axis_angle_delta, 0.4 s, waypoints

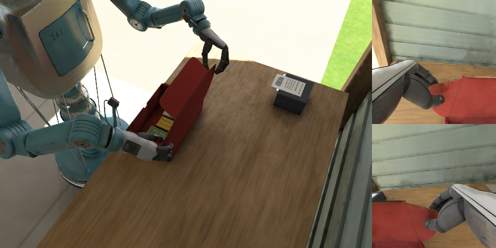R 603 -197 975, 23 71 -67, 95 -31 0, 22, tips 15 29 124, 21 66 125, 4 65 125. L 613 140 973, 19 -72 -67, -97 -25 0, 18, tips 16 -28 124, 21 -60 126, 5 -62 125. Base. Camera 854 -567 1689, -26 52 -81, 90 43 0

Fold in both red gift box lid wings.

right gripper: 1.0; thumb: 0.0 0.6 0.0; index: 0.0 -0.6 0.0; middle: 0.0 -0.6 0.0
left gripper: 0.3; thumb: -0.1 -0.8 0.0; index: 0.0 0.9 0.0; middle: 0.0 0.8 0.0
base: 0.0 0.0 0.0
